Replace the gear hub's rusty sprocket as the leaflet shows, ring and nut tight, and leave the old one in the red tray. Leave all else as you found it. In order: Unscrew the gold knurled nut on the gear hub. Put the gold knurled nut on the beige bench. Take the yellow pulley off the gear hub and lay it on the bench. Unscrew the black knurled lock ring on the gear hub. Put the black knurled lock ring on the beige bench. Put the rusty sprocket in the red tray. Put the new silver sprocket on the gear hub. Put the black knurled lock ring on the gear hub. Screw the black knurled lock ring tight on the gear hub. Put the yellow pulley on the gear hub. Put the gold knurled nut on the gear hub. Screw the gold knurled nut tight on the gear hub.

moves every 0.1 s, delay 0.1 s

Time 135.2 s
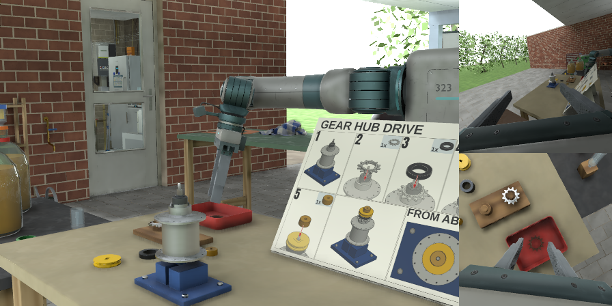C507 R486566570477597496487501599065e509505657 L633508382403510520520497598128e718555430

R463479467500495504500
R458488462499494504500
R456493459499494504500
R456498460499494504500
R459501461499495504500
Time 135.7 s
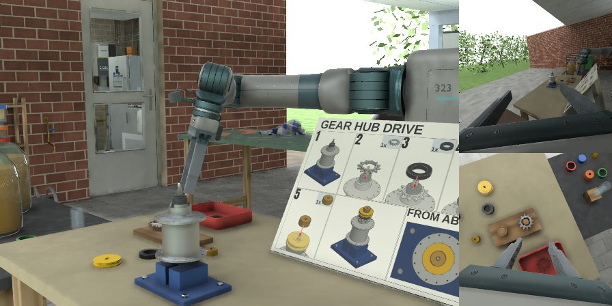C507 R470560555473596494479501598071e500503645 L632508382403510520520496598128e718555430

R465506467499495505504
R473512476499495505500
R482516486499495504497
R491517494499496503500
R497512498
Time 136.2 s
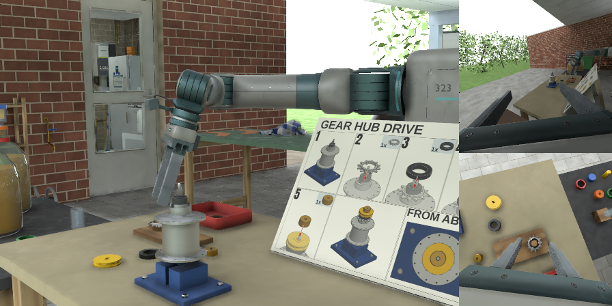C507 R457565543469595491472500596072e493503634 L633508382403510520520496598128e718555430

R500507500
hold
hold
hold
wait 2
R501501501500495500500
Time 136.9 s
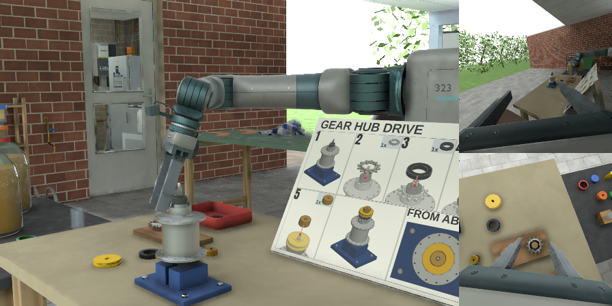C507 R457568543468594490471500596072e493504634 L633508382403510520520496598128e718555430

R501504502500489500500
R501506502500483500500
R501507502500479500500
R502507501500477500500
R502507500500476500500
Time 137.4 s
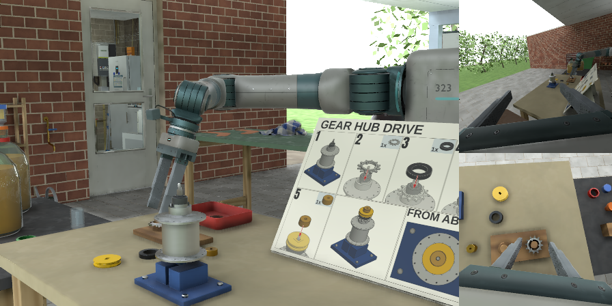C507 R457570543471594483448500586072e495503638 L633508382403510520520496598128e718555430

R502507499499477500500
R502508500499479501500
R502508500499485501500
R502508500
R501507500
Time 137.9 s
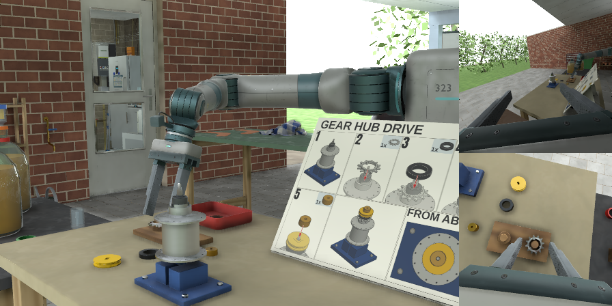C507 R457574543476594475427500569072e497503641 L633508382403510520520496598128e718555430

R501508501
R501508501
R501507501500500500500
R501504500
hold
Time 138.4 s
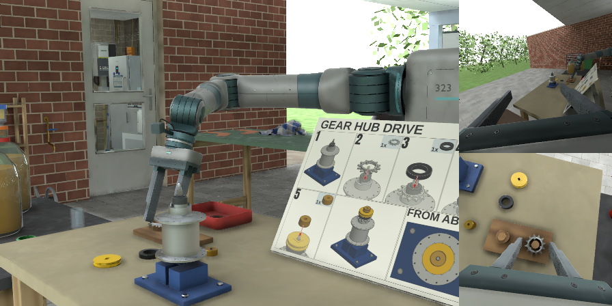C507 R457578543477594475427500568072e497503641 L633508382403510520520496598128e718555430

hold
R501499501500500500460
R501499501500500500460
R501499501500500500460
R501499501500500500490
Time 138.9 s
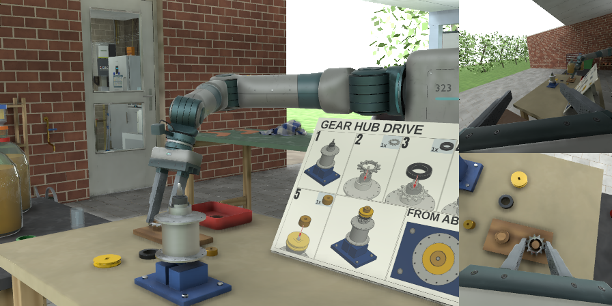C507 R457578543477594475427500568051e497503641 L633508382403510520520496598128e718555430

R501498501500500500490
R501497501500500500490
R501494500
R501491500
R500489500
R500488501
R499488501
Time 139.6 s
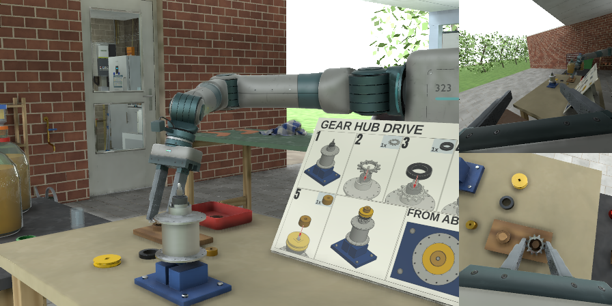C507 R458576543477594475427500568051e497503641 L633508382403510520520496598128e718555430

R500489501
R500492500
hold
hold
hold
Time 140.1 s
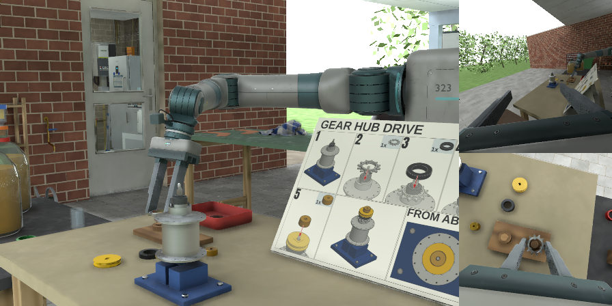C507 R457572543477594475427500568051e497503641 L633508382403510520520496598128e718555430

R501489501500501500500
R501477501500502500500
R501461501500503500500
R501449501500504500500
R503441499500505500500
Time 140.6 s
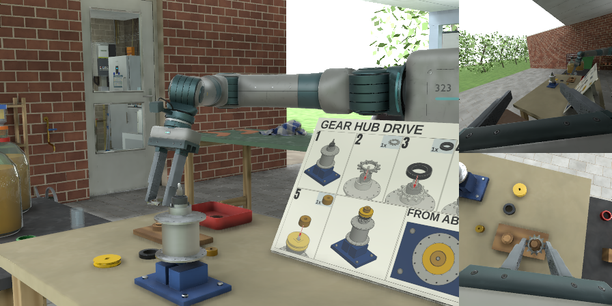C507 R457561543476594476429500570051e497502641 L633508382403510520520496598128e718555430

R503439495500505500500
R505440486501505500500
R508444475501505500500
R511453462501506500500e476488451 Le499500500
R513464451500506500500
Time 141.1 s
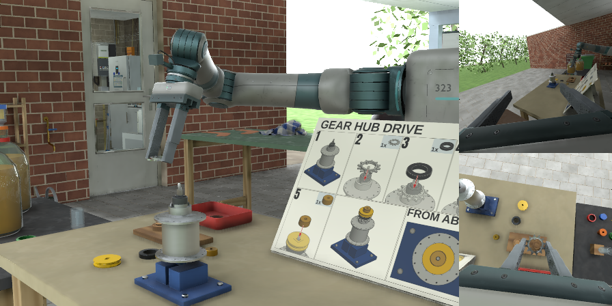C507 R459538537474594477434500575051e493501634 L633508382403510520520496598128e718555430

R514475442500505500500
R515484437500505500500
R515494437500505501500
R516498438499505501500
R517500437499505501500
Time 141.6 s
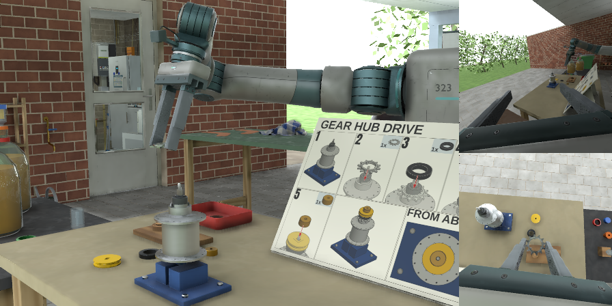C507 R465530509473594480441500581051e483494603 L632508382403510520520496598128e718555430

R518501437499505500500e494491435
R518500436500505500500e498489433
R518498437499505501500
R517498437499505501500
R516499439499505501500
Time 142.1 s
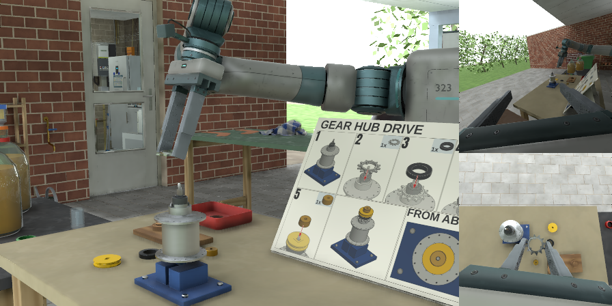C507 R473531481471594483448500585051e482490574 L633508382403510520520496598128e718555430

R515504445499505500500
R513509453499505501500
R509517468499504501500
R505522482499503501500
R502523493
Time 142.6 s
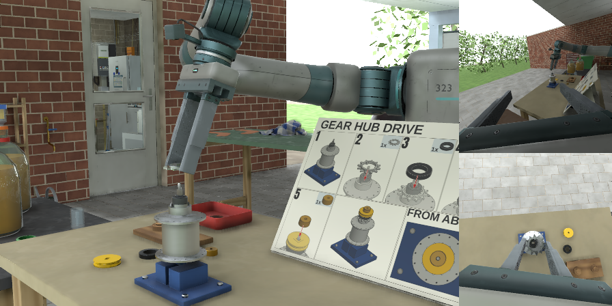C507 R477535462469594485453499588051e485490556 L633508381403510520520496598128e718555430

R500519499
R500514501
R500512501
R500507501
hold
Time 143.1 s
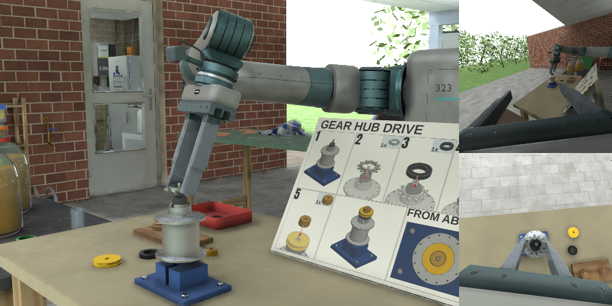C507 R477543461469594484454500589051e485494555 L633508382403510520520496598128e718555430

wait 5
R500499502
hold
hold
R499501502
R498502502
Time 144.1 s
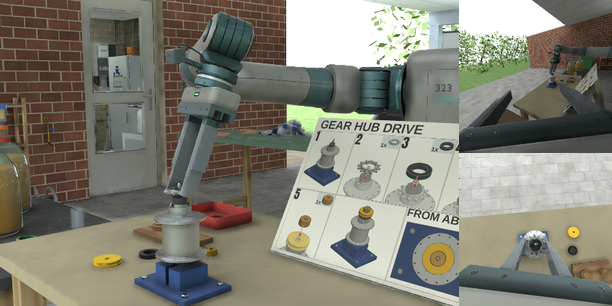C507 R477543462469594484454500589051e485494555 L633508382403510520520496598128e718555430

R499502502
R499502502
hold
hold
hold
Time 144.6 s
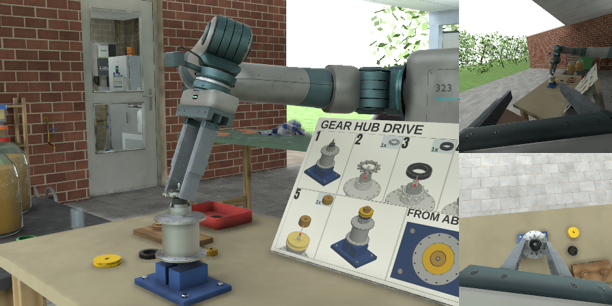C507 R477544462469594484454500589051e484495556 L633508382403510520520496598128e718555430

hold
R501500501
R501501501500500499500
R501502501
R500503501
R500504501
R500505501
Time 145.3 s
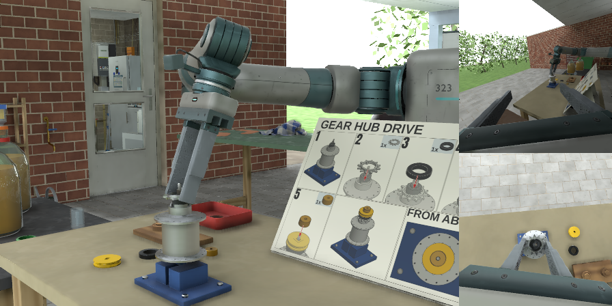C507 R477546462470594484454500589051e484496556 L633508382403510520520496598128e718555430

R500506501
R500506501
R500506501
R501505501
R501504501
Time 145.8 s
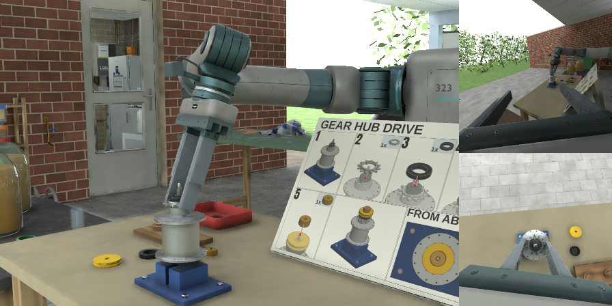C507 R477549462470594484454500589051e484497556 L633508382403510520520496598128e718555430

hold
hold
R500501501500500500521
hold
hold
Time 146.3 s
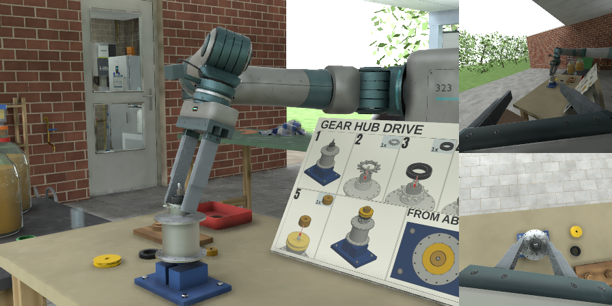C507 R477550462470594484454500589072e484498556 L633508382403510520520496598128e718555430

hold
R501493501
R501484501
R501471501e502485497
R500459501500499500500e503479496
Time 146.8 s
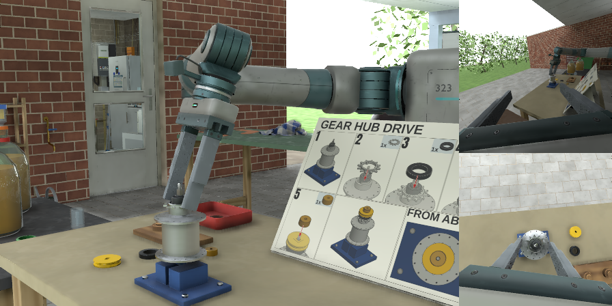C507 R477545462470594484454500589072e484495556 L633508382403510520520496598128e718555430

R498455506502496500500e503477498
R494462515505491499500
R488474529507485498500
R480486544508481497500
R474495555508479497503
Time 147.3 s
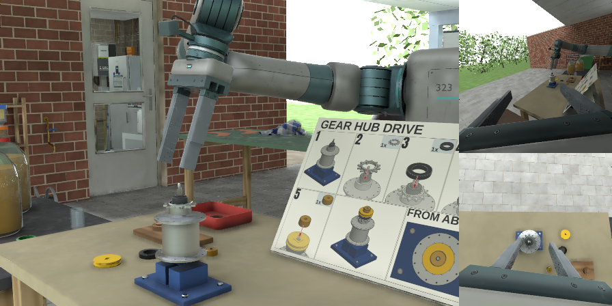C507 R473531470474596486441495580072e484488561 L633508381403510520520496598128e718555430

R470500559508479497500
R470507558508479497494
R471514555508478496500
R475526551508478496495
R480537544507478496500
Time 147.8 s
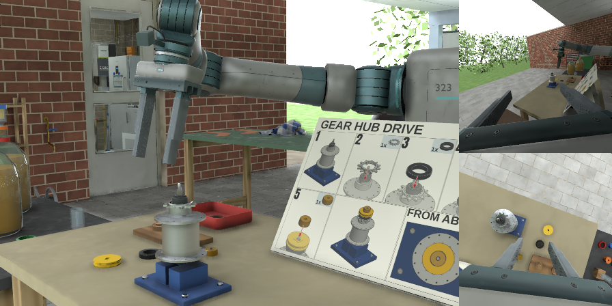C507 R462534492482598490419491559068e481491578 L633508382403510520520496598128e718555430

R486549534507478496500
R492558522506478496500e499520514
R497561512506478496500e499519504
R500560505505478495500e499519496
R501553502505478495503e499517492
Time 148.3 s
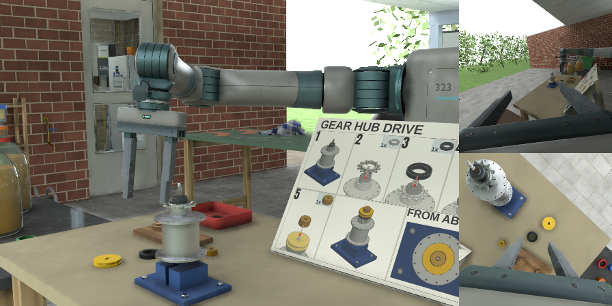C507 R456560503492600496403493524068e481501589 L633508382403510520520496598128e718555430

R502546502504478495500e499514490
R502534501503479495495
R502523502502482496500
R502513502502487497500
hold
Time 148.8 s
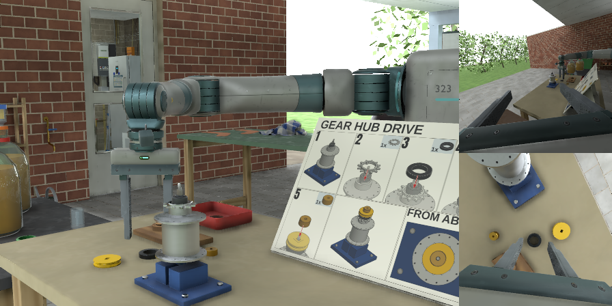C507 R457575504500600500400500495066e480505586 L633508382403510520520497598128e718556430

hold
hold
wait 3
R501504501
R501510502
R501514503
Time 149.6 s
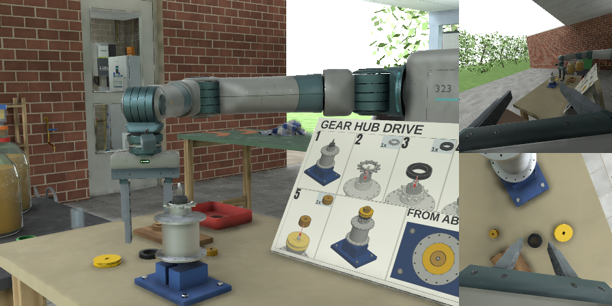C507 R457576504500600500400500493066e480506586 L633508382403510520520496598128e718556430

R501514503499500500500
R501512502
R501509501
R500506501
hold
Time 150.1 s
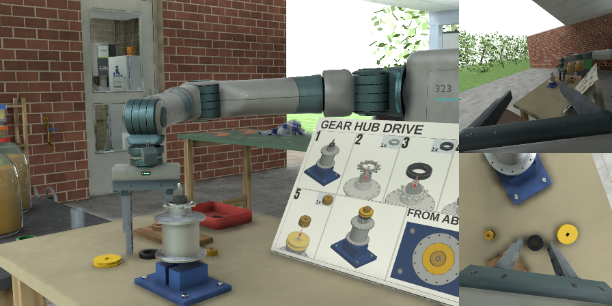C507 R457582505500600500400500492066e481508587 L633508382403510520520496598128e718556430

R501501501
hold
R501499500500500500460
R500499500500500500460
R500499500500500500460
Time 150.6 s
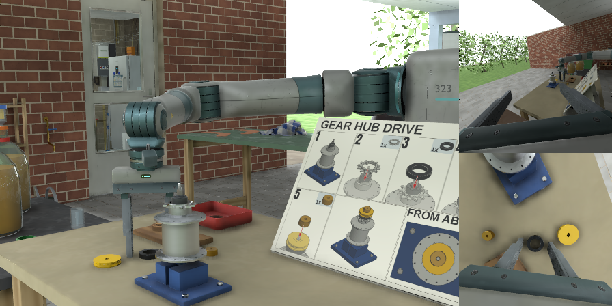C507 R457583505500600500400500493054e481508587 L633508382403510520520496598128e718556430

R501499501500500500490
R501498501500500500490
R501495501500500500490
R501491501
R500487501
R500485501
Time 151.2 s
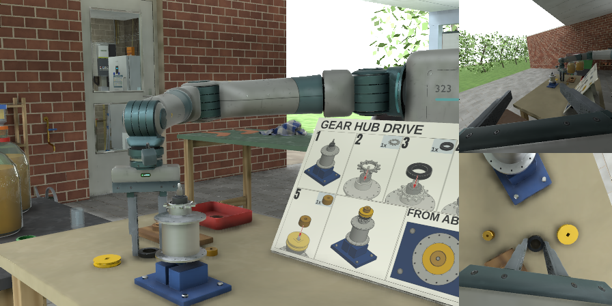C507 R457582505500600500400500492042e481508587 L633508382403510520520496598128e718556430

R500485501
R501488500
hold
hold
R500498501
